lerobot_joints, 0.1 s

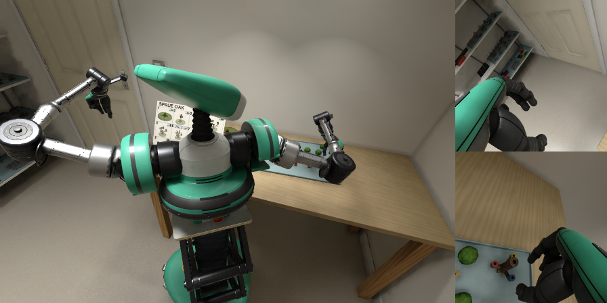R joints -57 57 71 102 45 -114 116, 152 -687 120, 1 1 -100, -81 -59 -1, 22, tips 15 19 124, 15 70 125, 6 43 74, -10 40 66, -21 39 59. L joints -8 110 36 115 81 -84 67, 475 368 331, 0 0 -100, -85 -53 0, 45, tips 15 -16 124, 24 -76 125, 6 -77 125, -10 -40 66, -21 -39 59. Torso joints 243. Base. Camera -513 91 835, 74 -23 -63, -28 -96 3
{"right_j1.pos": -57.3, "right_j2.pos": 56.7, "right_j3.pos": 70.7, "right_j4.pos": 102.4, "right_j5.pos": 44.8, "right_j6.pos": -114.3, "right_j7.pos": 116.0, "right_grip.pos": 23, "right_thumb_x.pos": 15.3, "right_thumb_y.pos": 19.4, "right_thumb_z.pos": 124.3, "right_index_x.pos": 15.4, "right_index_y.pos": 69.5, "right_index_z.pos": 125.1, "right_middle_x.pos": 6.5, "right_middle_y.pos": 43.2, "right_middle_z.pos": 73.8, "right_ring_x.pos": -9.9, "right_ring_y.pos": 40.3, "right_ring_z.pos": 65.5, "right_little_x.pos": -21.0, "right_little_y.pos": 39.1, "right_little_z.pos": 59.4, "left_j1.pos": -8.4, "left_j2.pos": 109.7, "left_j3.pos": 35.7, "left_j4.pos": 114.8, "left_j5.pos": 81.3, "left_j6.pos": -83.7, "left_j7.pos": 66.7, "left_grip.pos": 47, "left_thumb_x.pos": 15.3, "left_thumb_y.pos": -16.4, "left_thumb_z.pos": 124.1, "left_index_x.pos": 23.8, "left_index_y.pos": -76.4, "left_index_z.pos": 125.0, "left_middle_x.pos": 6.3, "left_middle_y.pos": -77.0, "left_middle_z.pos": 125.2, "left_ring_x.pos": -10.2, "left_ring_y.pos": -40.3, "left_ring_z.pos": 66.0, "left_little_x.pos": -21.2, "left_little_y.pos": -38.7, "left_little_z.pos": 59.3, "t1.pos": 243.1, "forward.pos": 0.0, "left.pos": 0.0, "turn_left.pos": 0.0}

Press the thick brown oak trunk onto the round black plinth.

{"right_j1.pos": -55.7, "right_j2.pos": 58.3, "right_j3.pos": 67.4, "right_j4.pos": 96.2, "right_j5.pos": 44.3, "right_j6.pos": -112.4, "right_j7.pos": 118.7, "right_grip.pos": 23, "right_thumb_x.pos": 15.3, "right_thumb_y.pos": 21.4, "right_thumb_z.pos": 124.3, "right_index_x.pos": 15.4, "right_index_y.pos": 72.5, "right_index_z.pos": 125.1, "right_middle_x.pos": 6.4, "right_middle_y.pos": 43.2, "right_middle_z.pos": 73.7, "right_ring_x.pos": -10.7, "right_ring_y.pos": 40.4, "right_ring_z.pos": 66.0, "right_little_x.pos": -20.6, "right_little_y.pos": 39.1, "right_little_z.pos": 59.1, "left_j1.pos": -8.5, "left_j2.pos": 109.6, "left_j3.pos": 35.6, "left_j4.pos": 114.8, "left_j5.pos": 81.2, "left_j6.pos": -83.6, "left_j7.pos": 66.7, "left_grip.pos": 47, "left_thumb_x.pos": 15.3, "left_thumb_y.pos": -15.9, "left_thumb_z.pos": 123.8, "left_index_x.pos": 23.8, "left_index_y.pos": -76.1, "left_index_z.pos": 125.0, "left_middle_x.pos": 6.4, "left_middle_y.pos": -77.0, "left_middle_z.pos": 125.1, "left_ring_x.pos": -10.2, "left_ring_y.pos": -40.3, "left_ring_z.pos": 66.1, "left_little_x.pos": -20.9, "left_little_y.pos": -38.8, "left_little_z.pos": 59.3, "t1.pos": 244.1, "forward.pos": 0.1, "left.pos": 0.0, "turn_left.pos": 0.0}
